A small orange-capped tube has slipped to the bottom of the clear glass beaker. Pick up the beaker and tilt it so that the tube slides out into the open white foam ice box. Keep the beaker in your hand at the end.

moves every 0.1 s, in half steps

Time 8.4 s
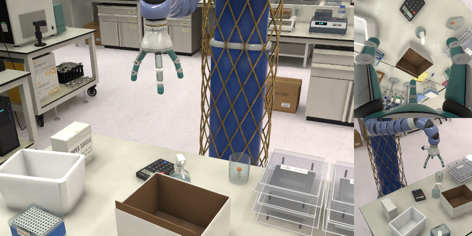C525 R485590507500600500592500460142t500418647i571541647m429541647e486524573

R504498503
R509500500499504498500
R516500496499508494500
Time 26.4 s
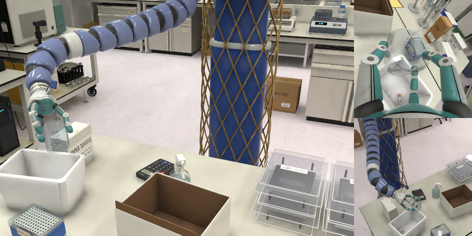C525 R400626495530550419406500465066t500435651i523518649m477518649e419581606

R508494503e496494500
Re496492500
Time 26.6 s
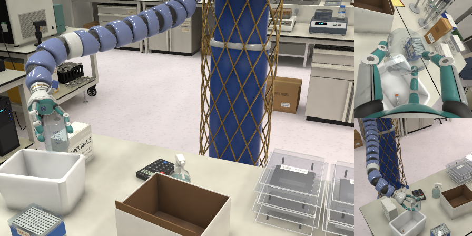C525 R400625495531550419407497463066t500435651i523518649m477518649e419582606

R506496504
hold
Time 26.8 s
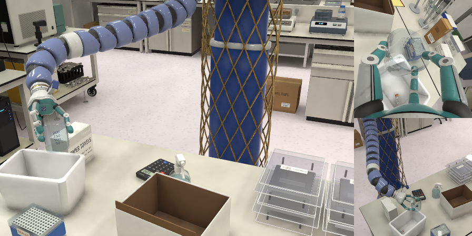C525 R400625495531550419407497463066t500435651i523518649m477518649e419582606

hold
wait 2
R507496505
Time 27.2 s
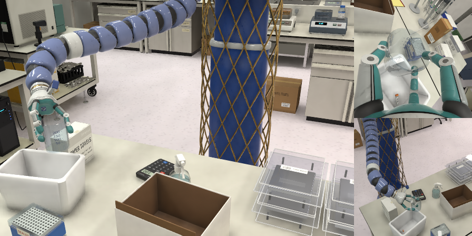C525 R400625495531550419407497463066t500435651i523518649m477518649e419582606

hold
hold
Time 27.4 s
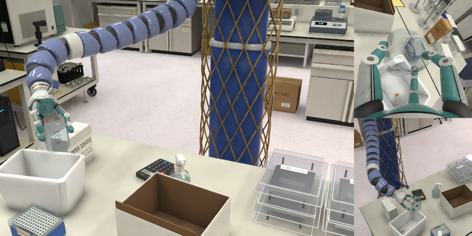C525 R401625496531550419407497463066t500435651i523518649m477518649e419583607

hold
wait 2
R504496503
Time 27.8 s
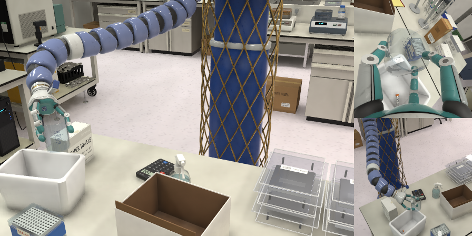C525 R401625496531550419407497463066t500435651i523518649m477518649e419584607

hold
hold
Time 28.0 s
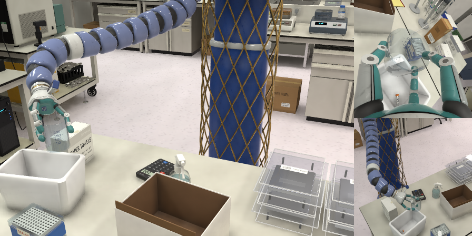C525 R400625496531550419407497463066t500435651i523518649m477518649e419583607

hold
hold
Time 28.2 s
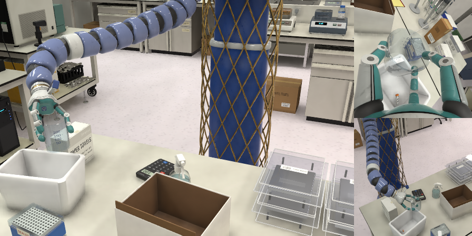C525 R400625496531550419407497463066t500435651i523518649m477518649e419583607

hold
hold
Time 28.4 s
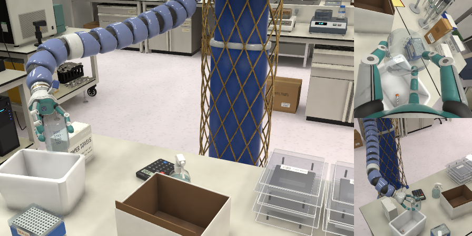C525 R400625496531550419407497463066t500435651i523518649m477518649e419583607

hold
hold
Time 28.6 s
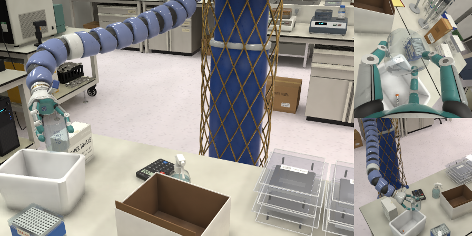C525 R400625496531550419407497463066t500435651i523518649m477518649e419583607

hold
hold
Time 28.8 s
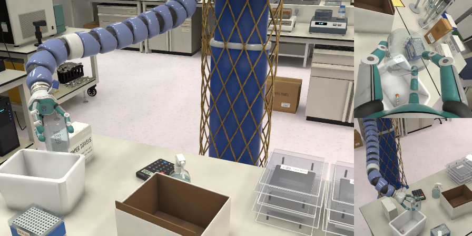C525 R400625496531550419407497463066t500435651i523518649m477518649e419583607

done
